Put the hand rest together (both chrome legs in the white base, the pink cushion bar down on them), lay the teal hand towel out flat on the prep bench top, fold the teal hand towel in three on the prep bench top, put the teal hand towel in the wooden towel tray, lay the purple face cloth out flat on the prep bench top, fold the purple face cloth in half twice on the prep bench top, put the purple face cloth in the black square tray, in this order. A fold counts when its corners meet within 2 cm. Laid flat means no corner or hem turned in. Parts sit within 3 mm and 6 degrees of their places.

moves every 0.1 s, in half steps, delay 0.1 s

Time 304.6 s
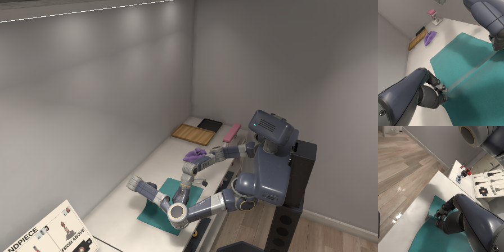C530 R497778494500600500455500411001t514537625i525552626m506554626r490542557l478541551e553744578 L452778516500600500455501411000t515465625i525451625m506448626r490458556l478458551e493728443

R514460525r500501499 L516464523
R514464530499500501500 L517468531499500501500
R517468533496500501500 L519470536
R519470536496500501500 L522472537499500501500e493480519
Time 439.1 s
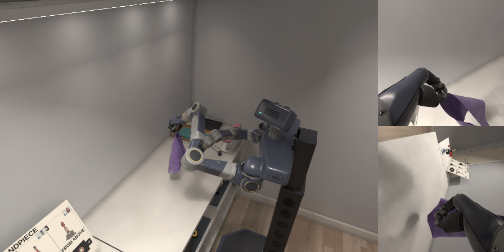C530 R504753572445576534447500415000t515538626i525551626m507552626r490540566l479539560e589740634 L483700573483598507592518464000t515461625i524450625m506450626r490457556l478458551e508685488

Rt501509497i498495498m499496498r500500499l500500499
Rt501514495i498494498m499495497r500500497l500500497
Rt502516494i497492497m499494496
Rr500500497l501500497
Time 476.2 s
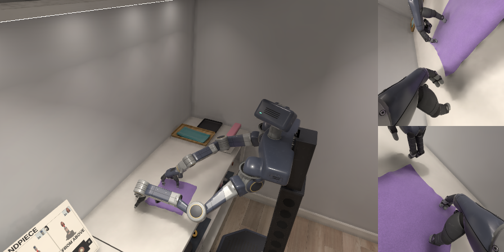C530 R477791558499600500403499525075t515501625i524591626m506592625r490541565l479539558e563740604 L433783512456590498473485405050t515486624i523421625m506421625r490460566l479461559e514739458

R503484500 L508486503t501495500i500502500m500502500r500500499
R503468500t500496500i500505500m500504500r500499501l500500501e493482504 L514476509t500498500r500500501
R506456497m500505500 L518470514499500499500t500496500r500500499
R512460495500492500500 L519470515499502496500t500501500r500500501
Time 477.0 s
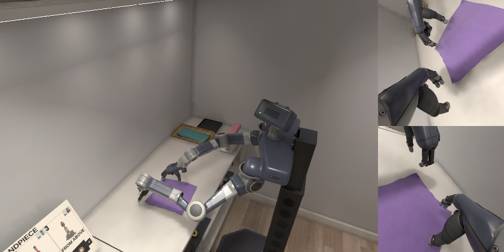C530 R479780556499600500400499510084t515497625i524596626m506596625r491540566l479539559e563736608 L438775517460592498472486405046t515484624i523422625m506423625r490460566l479461559e514737457

R518484487500470500500 L513490515500500492500
R519482485500470500500e503492516 L515488516500502492500
R521480484500470500500 L518486516499502490500e489484512
R522482486500470500500 L516486518499500490500
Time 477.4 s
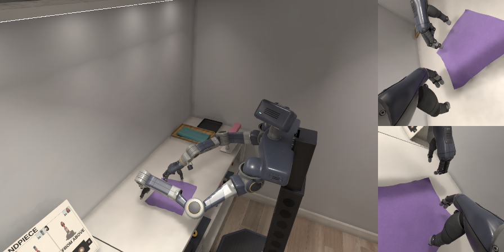C530 R483776552498600501401498487084t515497625i524596626m506596625r491540566l479539559e565735612 L441773520467594499470488405046t515484624i523422625m506423625r490460566l479461559e512735459

R522482486499470499500 L515488516500500492500
R520486487499472499500 L516490518502500490500
R518486484500470500500 L517490519502500490500
R519488483500470500500 L516490518500502492500
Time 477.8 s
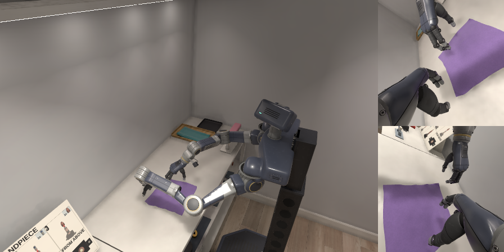C530 R487773549499600500407499464084t515497625i524596626m506596625r491540566l479539559e566735614 L444771524474597499469491405046t515484624i523422625m506423625r490460566l479461559e510732462

R521488484500470500500 L516492518500502492500
R521490484500470500500 L517492522500500492500
R519490485500472500500 L520492525500500492500
R519490485500472500500e499492501 L521492527499502490500
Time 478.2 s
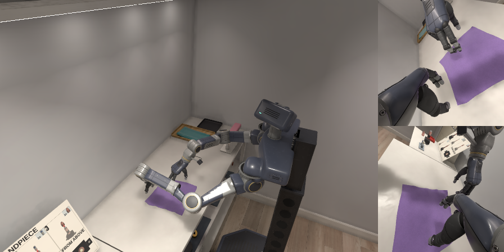C530 R491771545499600500417499444084t515497625i524596626m506596625r491540566l479539559e566734615 L447769528481598500468493405046t515484624i523422625m506423625r490460566l479461559e509731465

R521490484499470499500 L521494527499502490500
R521492484499470499500 L521496527500500492500
R521494484500470500500 L521496527500500492500
R521494484500470500500 L523496525500500492500
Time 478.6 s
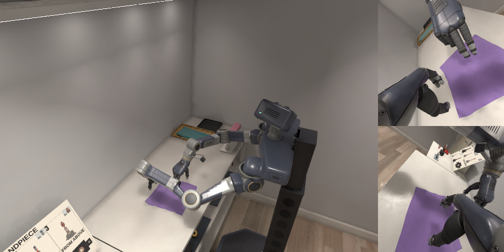C530 R495769541499600500432499426084t515497625i524596626m506596625r491540566l479539559e566733615 L452768534488599500467496406046t515484624i523422625m506423625r490460566l479461559e508731469

R519494483500470500500 L524496527500500492500
R518494484500470500500 L524498527500502492500
R518496484500472500500 L521498524500502492500e496494514
R516496485500474500500 L520498519500500492500
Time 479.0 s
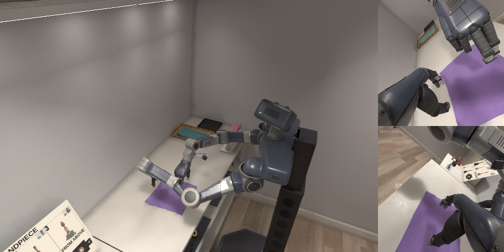C530 R498768537499600500451500413084t515497625i524596626m506596625r491540566l479539559e565734613 L457768540495600500466498406046t515484624i523422625m506423625r490460566l479461559e508731472

R515494487500478500500 L518496516502500493500
R512494489500484500500e493490493 L515498514500500494500
R509498495500490500500 L510500508
hold
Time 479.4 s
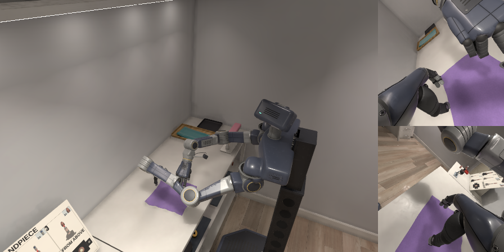C530 R501767535499600500465500406084t515497625i524596626m506596625r491540566l479539559e563733611 L460768543500600500466500406046t515484624i523422625m506423625r490460566l479461559e507731474

R503498500 L504498502
hold
hold
R506500503501504499500t500503500i500497500m500496500 L501500499501500501500
R510502508503508500500t500511500i500489500m500488500 L497500497503500500500
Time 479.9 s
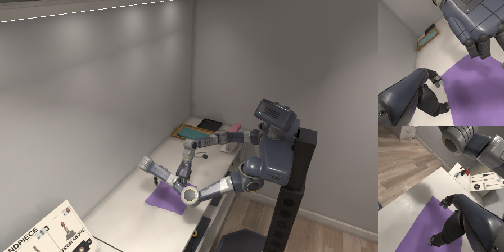C530 R501767534499600500466500406084t515497625i524596626m506596625r491540566l479539559e563733611 L460768543500600500466500406046t515484624i523422625m506423625r490460566l479461559e507731474

R513504515504512502500t500511500m500488500 L495502494504500502500
R517506519507518502500t500510500i500490500m500488500 L495502491507500505500
R520508522510524502500t500508500i500497500m500495500 L494506487508498503500
R520510525510528502500t500503500i500496500m500496500 L492508485511498503500
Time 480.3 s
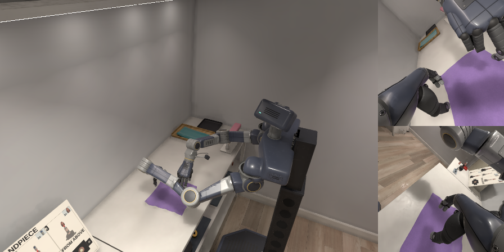C530 R503769537499600504457503410061t515508625i524585626m506584625r491540566l479539559e565733614 L458769542498600503466503406046t515484624i523422625m506423625r490460566l479461559e508732473

R521512527510530502500t500503500i500496500m500498500 L489508485511498503500
R524512527510528502500t500499500i500500499m500499500 L489508485510498505500
R524510527510528502500t500505499i500498499m500497499r500501499l500500499e513494520 L489510485510498505500
R521508527510528502500t500500499i500499500m500499500r499500500l500500501 L489510485510500505500
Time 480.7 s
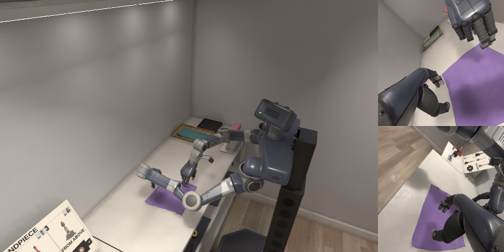C530 R507771543499599511438508422053t515512625i524580626m506580625r491540566l479539559e569734619 L456771539496599511467509406046t515484624i523422625m506423625r490460566l479461559e510735469

R521508527510528502500t500505499i500496500m500497499r500500499l500500499 L489510485510500505500
R523512528510528502500t500499500i500499500m500501500r500500501l500500501 L489510485510498505500
R524512527511528503500 L491510487510498505500
R523512525511530503500m500502501 L491510487511498503500
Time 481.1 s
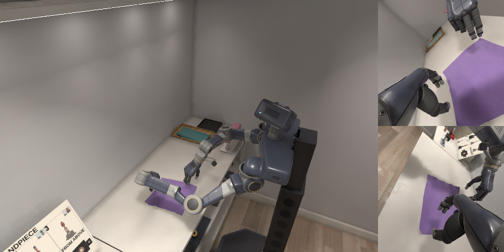C530 R512774550501598519423512438047t515516624i524578625m506578624r490540565l479539559e571733622 L452774536492598519468516407046t515484624i523422625m506423625r490460566l479461559e511738467

R523518522511530501500 L491514487510498502500
R523524522511528501500e500502500 L488522487508500503500
R520530519510524502500 L489524488510500505500
R515528516507520502500 L495524491508498503500
